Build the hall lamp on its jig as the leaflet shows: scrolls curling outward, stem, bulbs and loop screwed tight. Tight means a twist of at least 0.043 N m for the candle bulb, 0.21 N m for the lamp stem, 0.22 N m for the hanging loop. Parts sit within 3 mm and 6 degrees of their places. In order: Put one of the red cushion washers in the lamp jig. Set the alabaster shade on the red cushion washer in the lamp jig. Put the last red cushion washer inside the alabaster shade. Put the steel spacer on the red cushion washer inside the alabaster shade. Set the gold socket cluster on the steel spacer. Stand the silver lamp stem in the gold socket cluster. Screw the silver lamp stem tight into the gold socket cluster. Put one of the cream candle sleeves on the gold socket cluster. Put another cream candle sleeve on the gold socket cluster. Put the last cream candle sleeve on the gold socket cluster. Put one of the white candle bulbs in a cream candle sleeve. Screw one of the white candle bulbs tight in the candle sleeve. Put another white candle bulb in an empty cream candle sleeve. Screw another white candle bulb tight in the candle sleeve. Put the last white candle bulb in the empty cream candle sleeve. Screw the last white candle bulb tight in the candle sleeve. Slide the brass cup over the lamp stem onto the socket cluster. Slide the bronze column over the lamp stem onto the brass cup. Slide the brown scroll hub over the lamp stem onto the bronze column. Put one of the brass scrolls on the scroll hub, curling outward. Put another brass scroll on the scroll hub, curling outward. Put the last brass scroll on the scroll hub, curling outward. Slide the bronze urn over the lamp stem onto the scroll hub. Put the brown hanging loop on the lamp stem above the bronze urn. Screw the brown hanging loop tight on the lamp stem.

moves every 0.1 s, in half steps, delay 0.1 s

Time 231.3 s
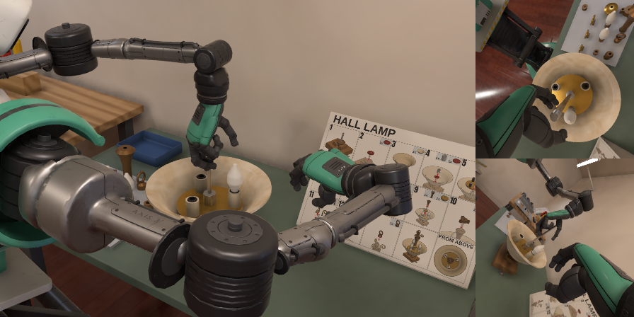C528 R534626453490581557438450560028t515525624i524568625m506569625r490540566l479539560e499588356 L491626494551582528574442534050t516486624i524421625m506420625r491461564l478460558e413579518

L440492487497474505500e475498526
L458500493495456507500
L469500494495448507500
L471502496493446508500
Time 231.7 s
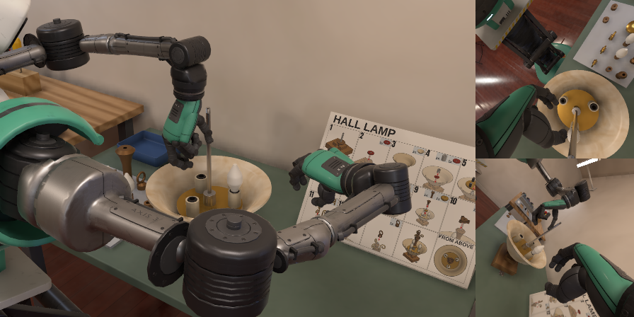C528 R534626454490581557438450560028t515525624i524568625m506569625r490540566l479539560e499588356 L479624491542583536566445551050t515486624i524421625m506420625r491460566l479461560e407578524

L470502501492440506500
L469504507491432505500e478504520
L468508511488424504500e472506525
L467512516487418503500e461512531
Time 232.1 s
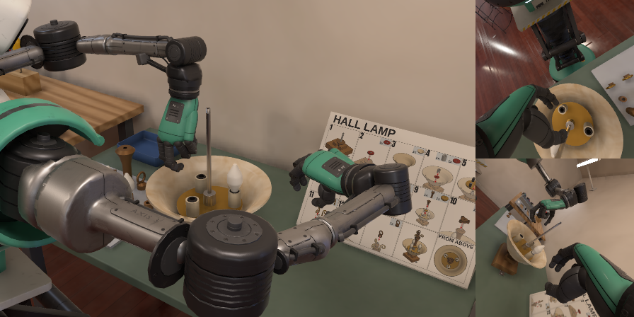C528 R534626453490581557438450560028t515525624i524568625m506569625r490540566l479539560e499588356 L472625492518587546537451579050t515486624i524421625m506420625r491460566l479461560e404580527

L468514518487416500500e454516535
L467514519486416499500e445516537
L466516522487414497500e436516539
L466516525488414494500e429512537
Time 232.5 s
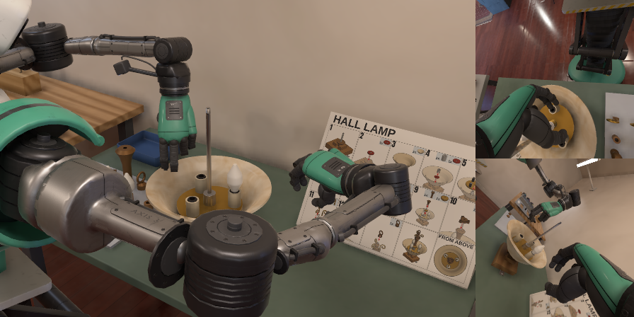C528 R534626453490581557438450560028t515525624i524568625m506569625r490540566l479539560e499588356 L464628496491592539482460590050t515486624i524421625m506420625r491460566l479461560e395583534

L467522529488416494500e422514535
L470520532488416492500e419510530
L468524536491414489500
L465522539493414488500
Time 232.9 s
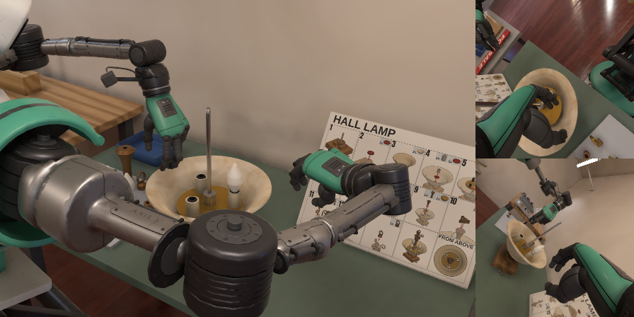C528 R534626454490581557438450560028t515525624i524568625m506569625r490540566l479539560e499588356 L457633501477595520430469564050t515486624i524421625m506420625r491460566l479461560e379585541

L464524542494416489500
L464526542496416488500
L464528545499416486500
L463530546500416487500e433504497
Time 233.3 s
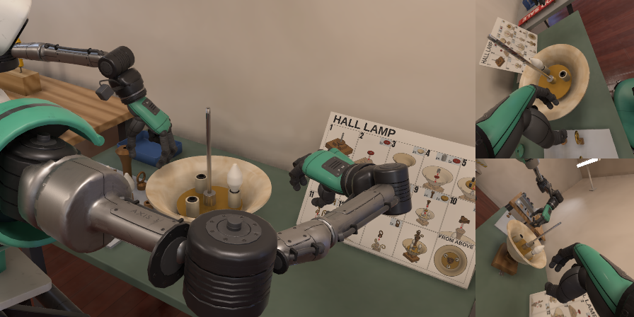C528 R534626454490581557438450560028t515525624i524568625m506569625r490540566l479539560e499588356 L449639510479598502403479510050t515486624i524421625m506420625r491460566l479461560e360588545

L464532547501418489500
L463532550504422489500
L463536553507420489500
L461542560508416491500
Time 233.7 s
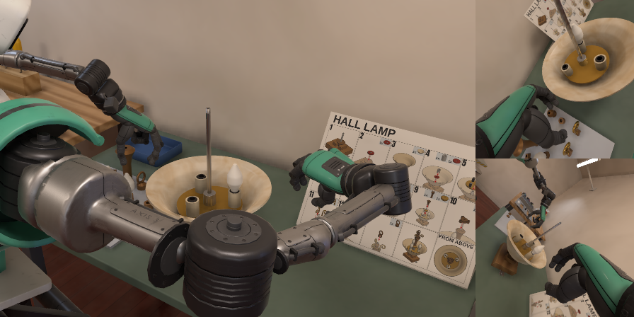C528 R534626453490581557438450560028t515525624i524568625m506569625r490540566l479539560e499588356 L442646520490599494413488453050t515486624i524421625m506420625r491460566l479461560e346590544

L460548568509416492500e486518496
L460550574511420494500e493516498
L461552576510430497500
L463552571509440498500
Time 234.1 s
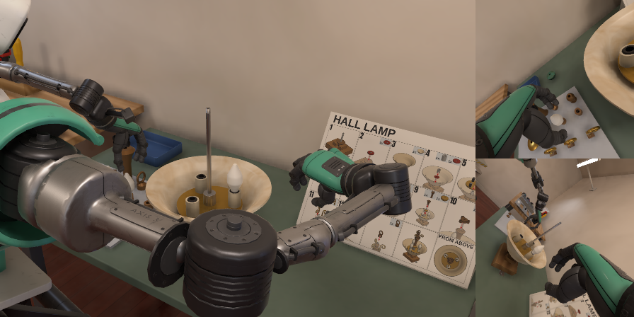C528 R534626453490581557438450560028t515525624i524568625m506569625r490540566l479539560e499588356 L434656535499600496454497411050t515486624i524421625m506420625r491460566l479461560e342594543

L473540555507458499500
L482526538504474499500
L492512519
L498502507501496502500
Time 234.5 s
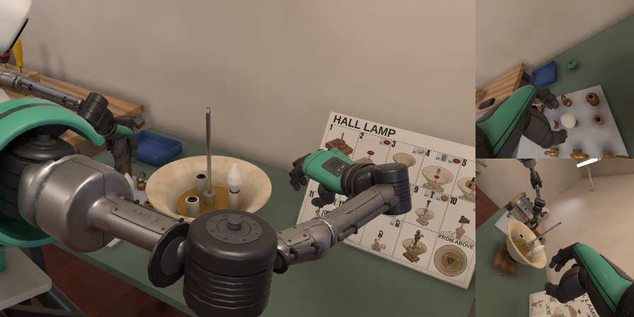C528 R534626454490581557438450560028t515525624i524568625m506569625r490540566l479539560e499588356 L429663546501600500480500402050t515486624i524421625m506420625r491460566l479461560e342597542

L500500500
hold
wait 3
L497500500
hold
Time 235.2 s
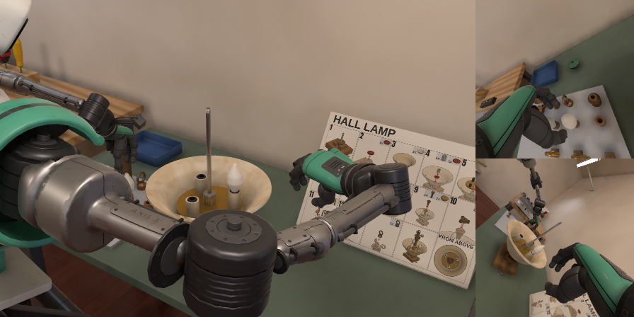C528 R534626453490581557438450560028t515525624i524568625m506569625r490540566l479539560e499588356 L429664546500600501481501402050t515486624i524421625m506420625r491460566l479461560e342598542

hold
hold
L503514500t500497500i500501500m500501500
L504532502500502500500t500493500i499504500m500503500r499500499l500499498
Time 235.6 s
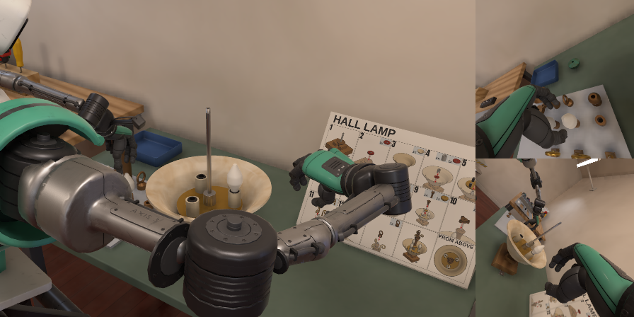C528 R534626453490581557438450560028t515525624i524568625m506569625r490540566l479539560e499588356 L428664546501600501481501402050t515486624i524421625m506420625r491460566l479461560e342598542

L504548502t500498500i500501500m500501500r499500500l500499500
L503554500t499501500r500500501e516514500
L503548497r500500501l500500501
L503534497
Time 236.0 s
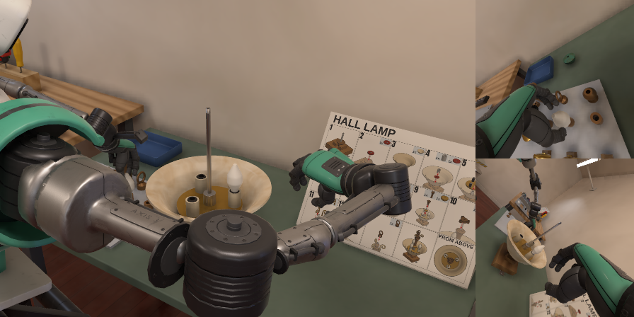C528 R534626454490581557438450560028t515525624i524568625m506569625r490540566l479539560e499588356 L429674547500600500480501402046t515483624i524422625m506422625r490460566l479460560e344601542

L502518499t500501500
L500506500
hold
hold
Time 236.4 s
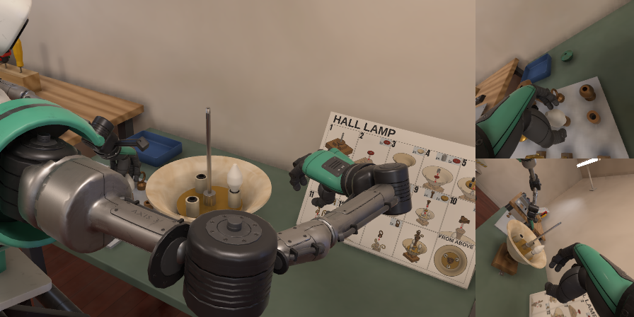C528 R534626453490581557438450560028t515525624i524568625m506569625r490540566l479539560e499588356 L430678546500600501480501402048t515484624i524422625m506421625r490460566l478461560e345602542

Lt500497500i500503500m500503500
L498498501t500495500i500505500m500505500
Li500505500
Lt500496500i500505500m500505500
L500500500t500496500i500505500m500505500
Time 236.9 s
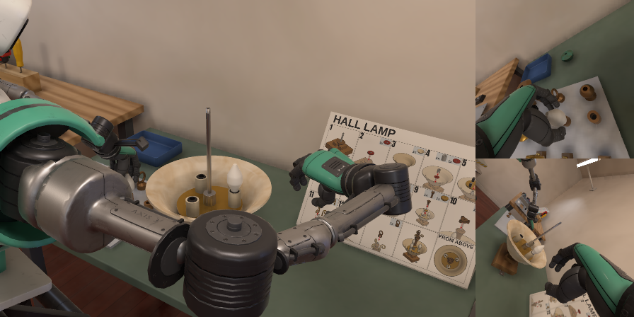C528 R534626453490581557438450560028t515525624i524568625m506569625r490540566l479539560e499589356 L429678547500600501480501402039t515480624i524427625m506426625r490460566l478461560e345602542

Li500505500m500505500
Lt500496500i500505500m500505500
Lt500496500i500505500m500505500
Lt500501500i500505500m501500500
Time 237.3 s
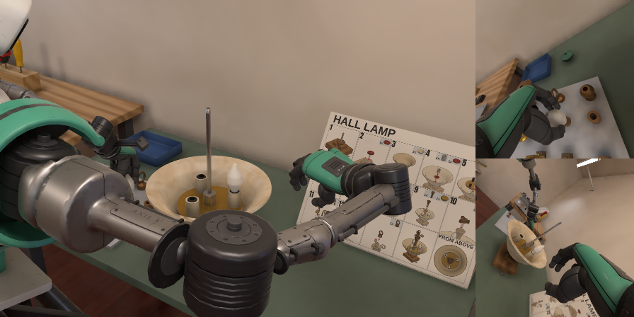C528 R534626454490581557438450560028t515525624i524568625m506569625r490540566l479539560e499589356 L429678547500600501480501402030t515477624i524433626m506431626r490460566l478461560e345602542

Lt500499500i500501500m500501500
L500496500t500494499i499502499m500503499r500500499l501500499
L500482500t501488498i499503499m500506498r500500497l501500497
L501466502t501489498i499504499
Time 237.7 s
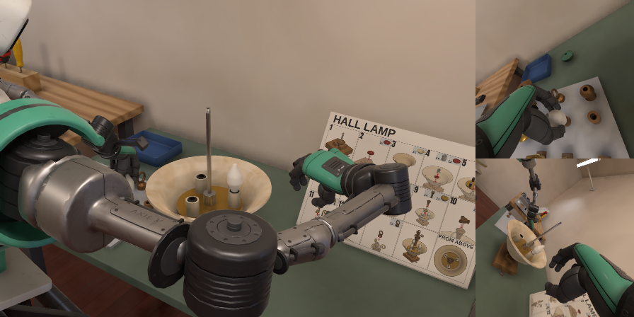C528 R534626454490581557438450560028t515525624i524568625m506569625r490540566l479539560e499589356 L429677547500600501480501402029t515477625i524434625m506432626r490460566l479460559e345602542

L504452499i500505499r500500497
L512440493r500500497l500500498
L533426481500498500500l501500498
L554416472t501490498m499506498r500500497l501500498e557478510
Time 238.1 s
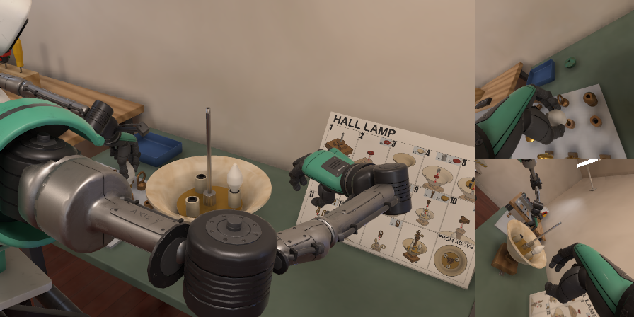C528 R534626454490581557438450560028t515525624i524568625m506569625r490540566l479539560e499589356 L431666546501600501480501402027t515476625i524435625m507432625r490460562l479460556e344599542

L568412460498498501500t501488497i499505499m499507498r500499497l500499498e576474511
L574412455t501487497l500500498
L579414451t501486497i499506498m500507498r500499497l500500498
L579418451500498500500t501487497l500499498
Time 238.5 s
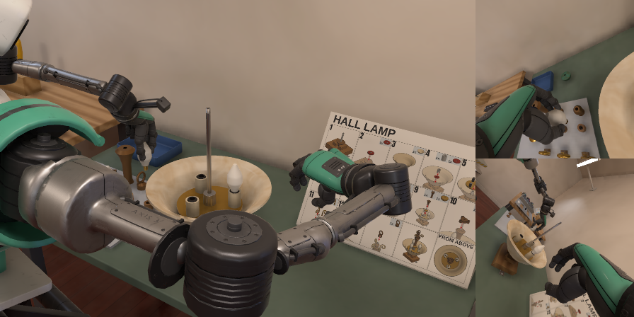C528 R534626454490581557438450560028t515525624i524568625m506569625r490540566l479539560e499589356 L446647537500600500481500402027t515475624i524435626m506432626r490460559l479460553e359595544

L575430450r500499498l500499498e595476484
L574444448500498500500e589462479
L578456444e596442469
L583470440500498500500r499498499l500499499e594446460
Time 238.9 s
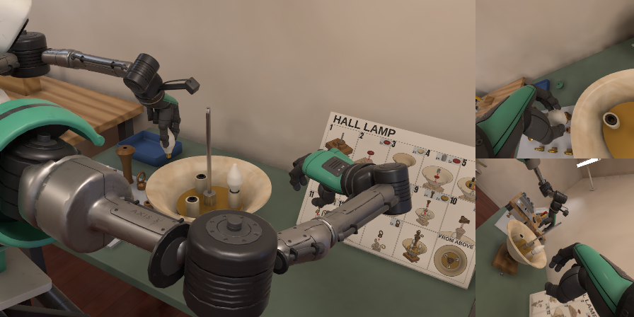C528 R534626454490581557437450560028t515525624i524568625m506569625r490540566l479539560e499588356 L463634526500600500483500402027t515475624i524435625m506432626r490459556l478459551e379589541

L581498445e589478454
L570522453e573504456
L544536472
L520536489500498497500
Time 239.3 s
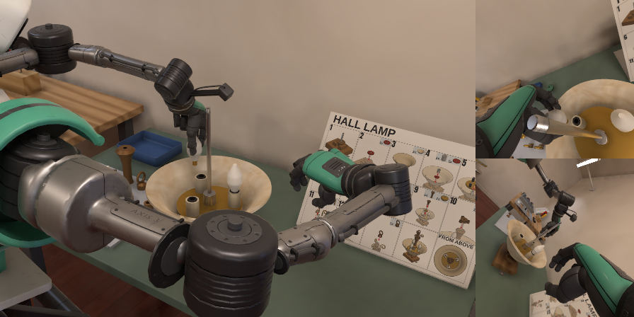C528 R534626453490581557438450560028t515525624i524568625m506569625r490540566l479539560e499588356 L479634515500600500483500401027t515475624i524435625m506432626r490457556l478458551e398583532

L504522499
hold
L499500498
hold
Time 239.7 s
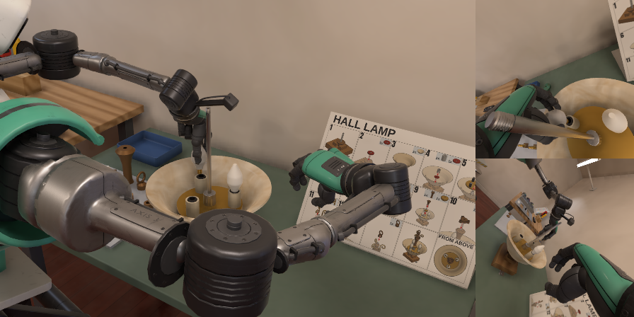C528 R534626454490581557438450560028t515525624i524568625m506569625r490540566l479539560e499588356 L480638514501600500485500401027t515475624i524435625m506432626r490457556l478458551e401586530

hold
L500504500497500503500
L501506502495500504500
L501508502
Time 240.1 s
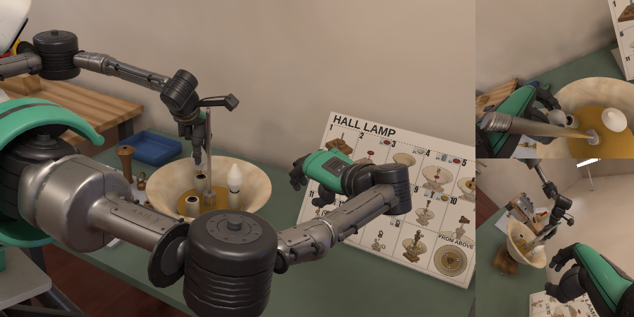C528 R534626453490581557438450560028t515525624i524568625m506569625r490540566l479539560e499588356 L480639514499600499485499401027t515475624i524435625m506432626r490457556l478458551e401586530

L500510500498500501500
L500512500
L500498500500500500500
L497498500
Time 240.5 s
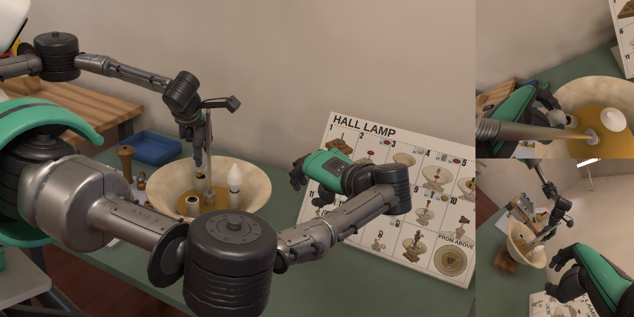C528 R534626453490581557438450560028t515525624i524568625m506569625r490540566l479539560e499588356 L480640514499600498485498401027t515475624i524435625m506432625r490457556l478458551e401587530

L498500501
hold
hold
hold
L500494500
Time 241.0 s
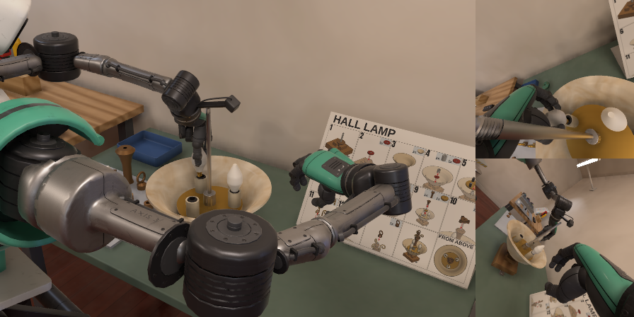C528 R534626453490581557438450560028t515525624i524568625m506569625r490540566l479539560e499588356 L480640514499600498485498401027t515475624i524435625m506432626r490457556l478458551e401587530

L500490500
L500490500
L500496500
hold
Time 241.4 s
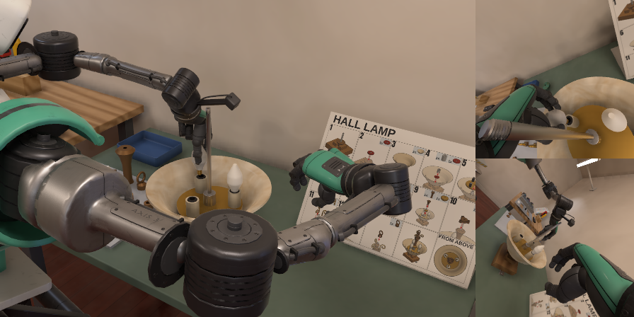C528 R534626454490581557438450560028t515525624i524568625m506569625r490540566l479539560e499588356 L480638514499600498485498401027t515475624i524435625m506432626r490457556l478458551e401586530

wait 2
L498502501
L498504501
L498508501
L500510500
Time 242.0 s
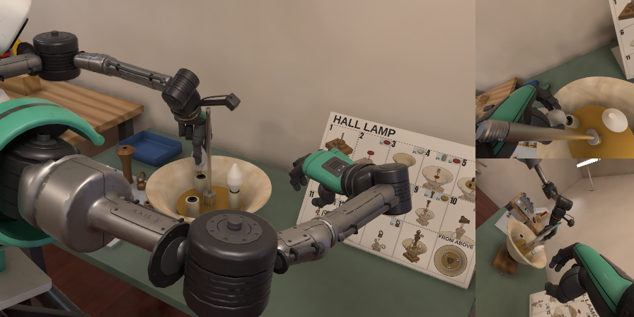C528 R534626453490581557438450560028t515525624i524568625m506569625r490540566l479539560e499588356 L480639515499600498485498401027t515475624i524435625m506432626r490457556l478458551e401586530

L500510500
L500498500
hold
hold
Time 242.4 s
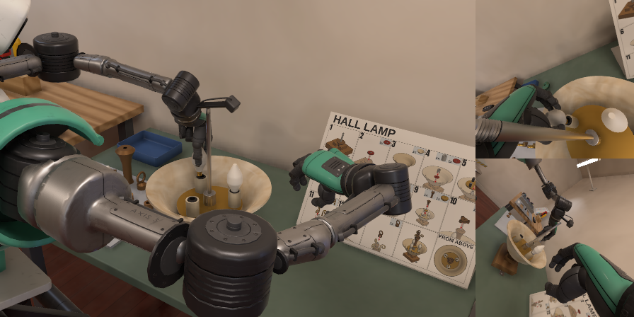C528 R534626453490581557438450560028t515525624i524568625m506569625r490540566l479539560e499588356 L480640515499600498485498401027t515475624i524435625m506432625r490457556l478458551e401587530

hold
L499500498
hold
hold
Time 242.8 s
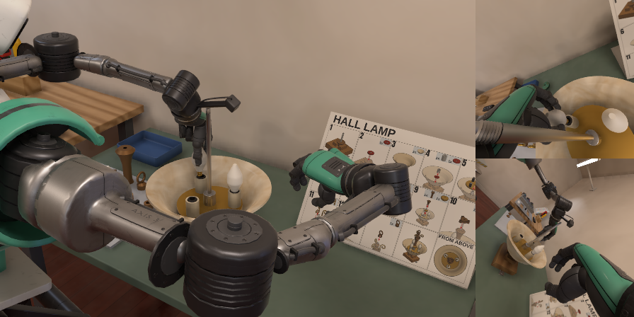C528 R534626454490581557438450560028t515525624i524568625m506569625r490540566l479539560e499588356 L480640515499600498485498401027t515475624i524435625m506432626r490457556l478458551e401587530

L500496500
L500490500
hold
L500496500
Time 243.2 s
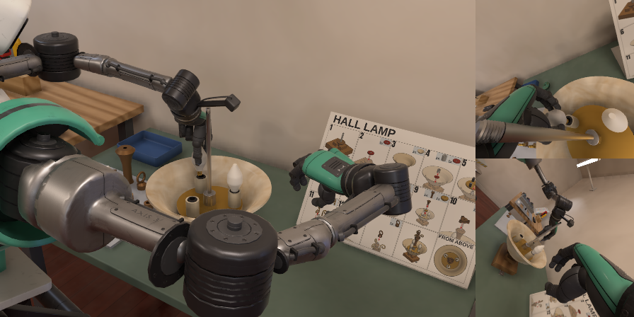C528 R534626454490581557438450560028t515525624i524568625m506569625r490540566l479539560e499588356 L480639515499600498485498401027t515475624i524435625m506432626r490457556l478458551e401587530

hold
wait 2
L499500498
L497502497
L497508497
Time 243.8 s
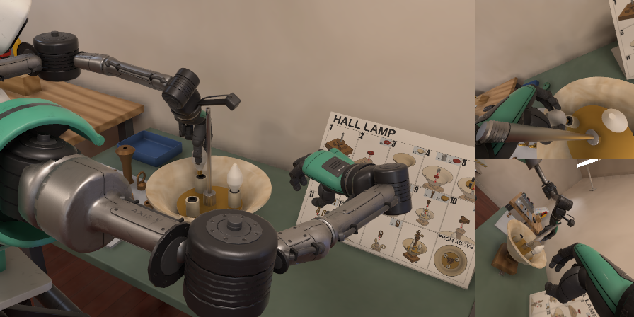C528 R534626453490581557438450560028t515525624i524568625m506569625r490540566l479539560e499588356 L480639515499600498485498401027t515475624i524435625m506432626r490457556l478458551e401587530

L499510498
L500512500
L498512501
L500498500
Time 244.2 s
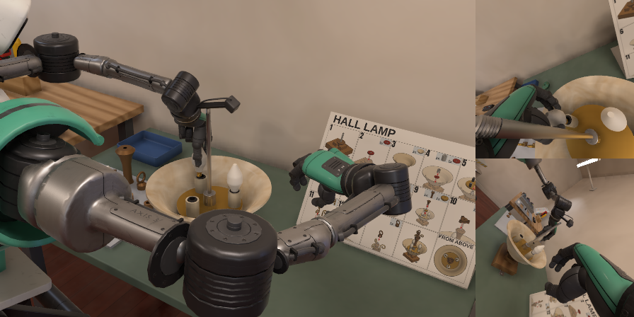C528 R534626453490581557438450560028t515525624i524568625m506569625r490540566l479539560e499588356 L480640514499600498485498401027t515475624i524435625m506432625r490457556l478458551e401587530

hold
L500500500
hold
hold
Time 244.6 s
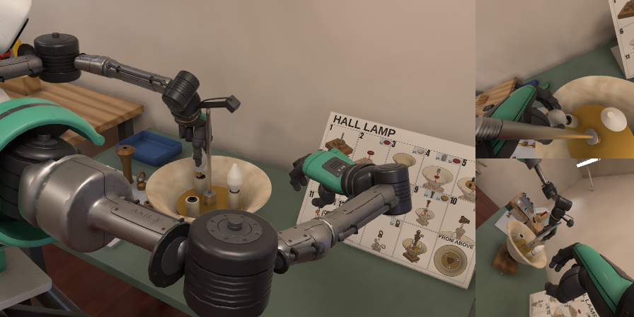C528 R534626454490581557438450560028t515525624i524568625m506569625r490540566l479539560e499588356 L480640514499600498485498401027t515475624i524435625m506432626r490457556l478458551e401587530

hold
L498496501
L498492501
L500492500
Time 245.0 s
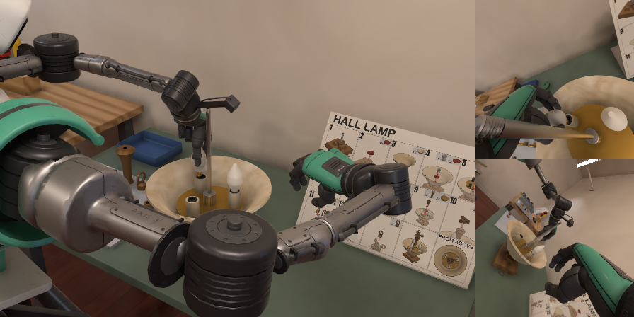C528 R534626454490581557438450560028t515525624i524568625m506569625r490540566l479539560e499588356 L480640514499600498485498401027t515475624i524435625m506432626r490457556l478458551e401587530

hold
L500498500
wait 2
L501500502
L501502502
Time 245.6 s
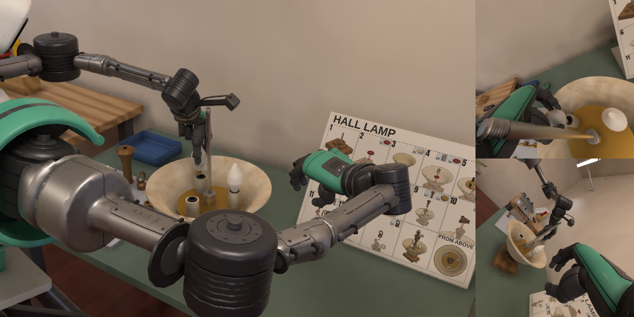C528 R534626453490581557438450560028t515525624i524568625m506569625r490540566l479539560e499588356 L480639514499600498485498401027t515475624i524435625m506432626r490457556l478458551e401587530

L502506499
L500510500
L500510500
L498510501
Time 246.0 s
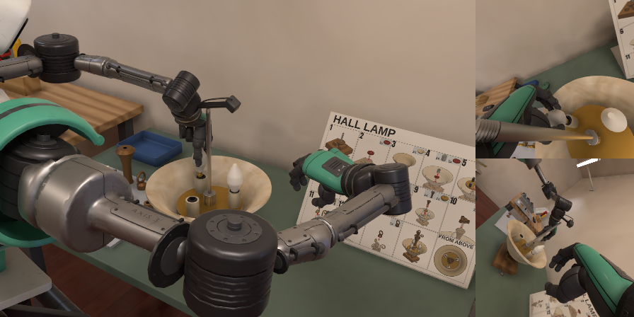C528 R534626453490581557438450560028t515525624i524568625m506569625r490540566l479539560e499588356 L480640515499600498485498401027t515475624i524435625m506432626r490457556l478458551e401588530

L499512498
L499512498
L500498500
L497496500
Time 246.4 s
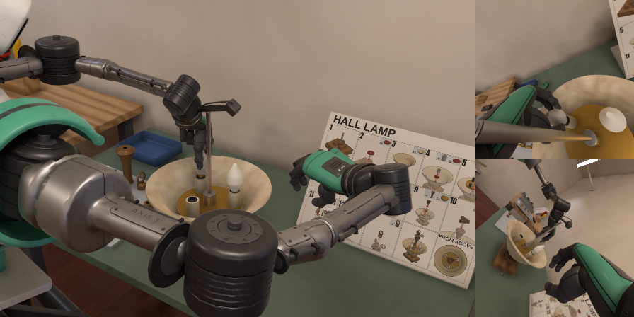C528 R534626453490581557438450560028t515525624i524568625m506569625r490540566l479539560e499588356 L481642515499600498485498401026t517475624i525434625m506432625r490457556l478458551e401589530

Lt498487497i498507499
hold
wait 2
L496498501496520501500
L496498501490542503500
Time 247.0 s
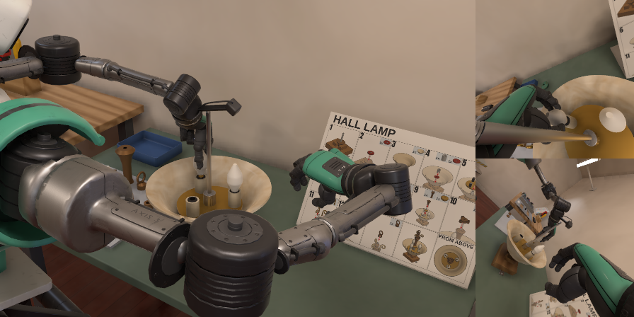C528 R534626453490581557438450560028t515525624i524568625m506569625r490540566l479539560e499588356 L481642515499600498485498401027t516475624i524434626m506432626r490457556l478458551e401589530

L497500503481570508500
L498502504476592512500e442500534
L498502501477604516500
L498504501481606518500
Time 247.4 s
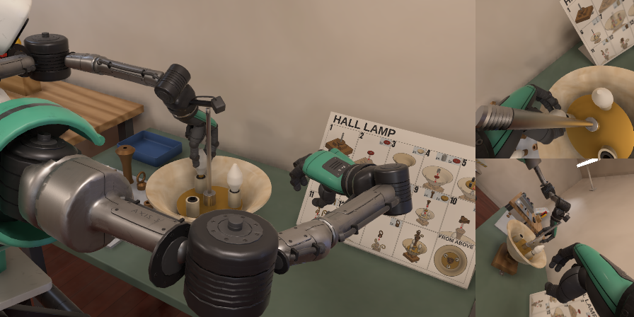C528 R534626453490581557438450560028t515525624i524568625m506569625r490540566l479539560e499588356 L481642515490599489442485420027t516475625i524434626m506433625r490457556l478458551e392588535

L497506500489608512500
L496506498495610504500e479510509
L492504499499608493500
L488504502496606483500
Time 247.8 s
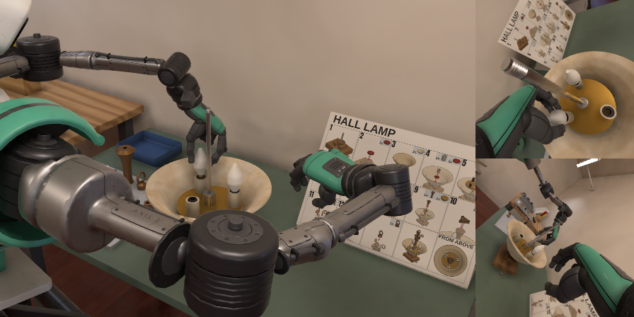C528 R534626453490581557438450560028t515525624i524568625m506569625r490540566l479539560e499588356 L481642514475597496404475486027t515476625i524434626m506433625r490457556l478458551e388590538

L487504503489602470500
L486504509480598462500
L489504512470596463500
L494506512467594465500t500489497i498508497m500509496
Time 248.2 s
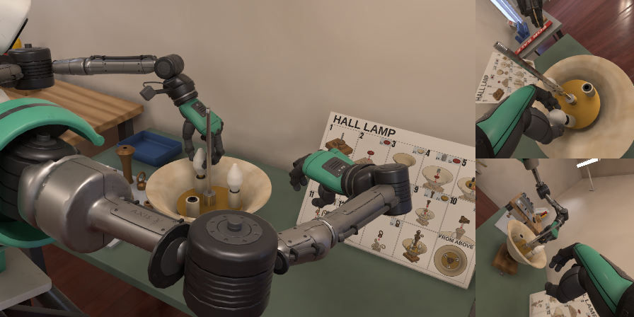C528 R534626453490581557438450560028t515525624i524568625m506569625r490540566l479539560e499588356 L480642514496600502418496557027t514474624i524434626m506431626r490457556l478458551e381598539

L499506511475596469500
L501504507490598469500e575502462
L501502502513598471500
L500500497533596474500t501491498i499510497m500511496
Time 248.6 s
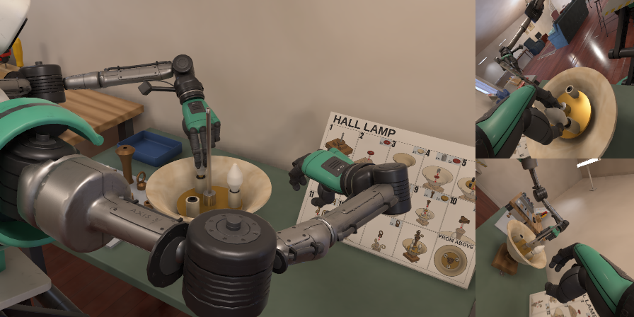C528 R534626454490581557437450560028t515525624i524568625m506569625r490540566l479539560e499588356 L479642515513598482477520595027t514473623i524432626m506430626r490457556l478458551e390605533

L501500494541596474500
L499502496542596476500e542460479
L497502497546596481500t500487497i499507499m500507498
L499502498552594481500
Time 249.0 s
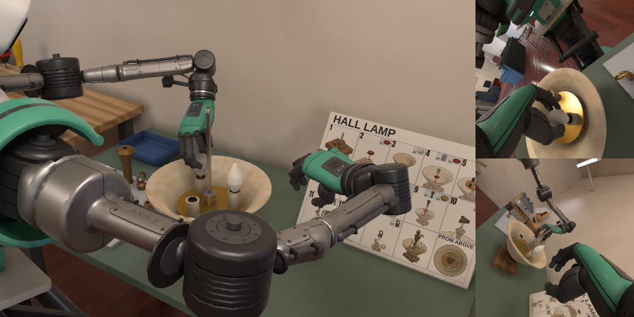C528 R534626453490581557438450560028t515525624i524568625m506569625r490540566l479539560e499588356 L479642514523597496546493588027t516476624i524435625m506434625r490457556l478458551e402598528

L499504498552592476500t499485497i499505500m501504499
L499504498549590471500e475476523
L500504500540576476500
L502502499531558485500
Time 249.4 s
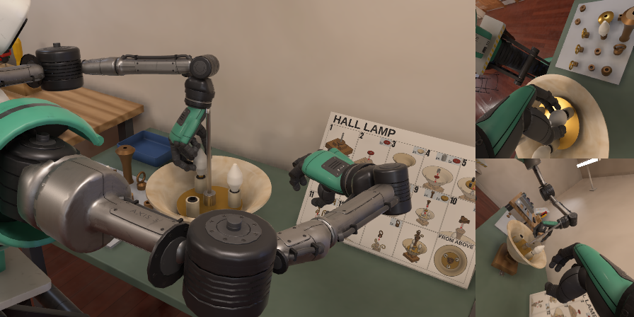C528 R534626453490581557437450560028t515525624i524568625m506569625r490540566l479539560e499588356 L479643514541591508585458532030t516478625i524434626m506433624r490457556l478458551e401592529

L502500499521534494500
hold
L503500497
hold
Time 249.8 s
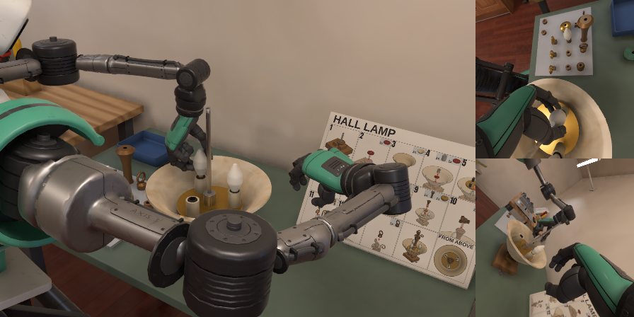C528 R534626454490581557438450560028t515525624i524568625m506569625r490540566l479539560e499588356 L479643515549587509587451502031t516479625i524433626m507432625r490457556l478458551e399590531

L500500500500500500500
hold
hold
hold
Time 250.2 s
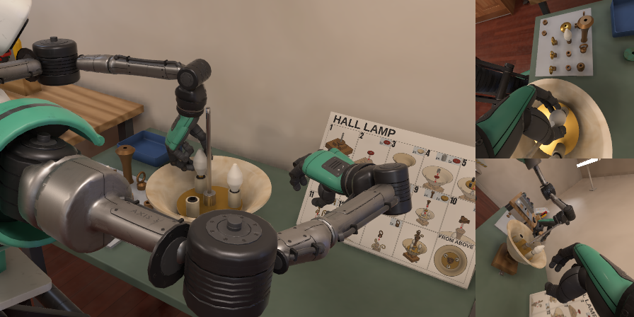C528 R534626453490581557438450560028t515525624i524568625m506569625r490540566l479539560e499588356 L479643515548587509588452502031t516479625i524433626m507432625r490457556l478458551e400590531

L500500500500500500500
hold
hold
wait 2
L502500499499498496500t499491498i499504499m500503500
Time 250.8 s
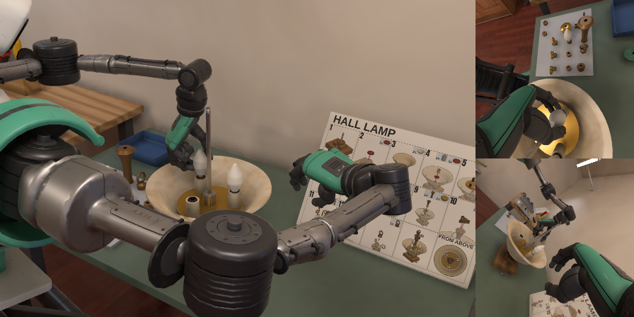C528 R534626453490581557438450560028t515525624i524568625m506569625r490540566l479539560e499588356 L479643515547588509588452502031t516479625i524434626m507432625r490457556l478458551e400590530

L503500497498494494500t501500500i500500501m500501500
L503500497495490497500t500501500i500499500m500499500
L503500497490482500500t500502500i500499500m500499500
L507498499479452512500t500502500i500498499m500498500
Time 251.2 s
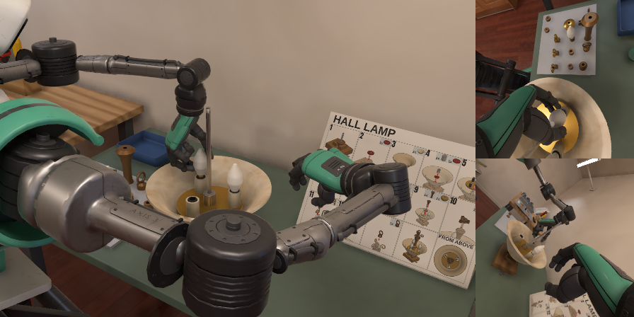C528 R534626454490581557437450560028t515525624i524568625m506569625r490540566l479539560e499588356 L479643515548587509587451508034t516480625i525432627m507430625r490457556l478458551e399591531

L508498501465424523500t500503500i500498500m500497500
L507498502455410527500t500505500i499490499m500492500r500501504l500502503
L505498503452408523500t499502500
L502500506449408516500t499500499i499494499m499496500r500502507l501502506e485528507
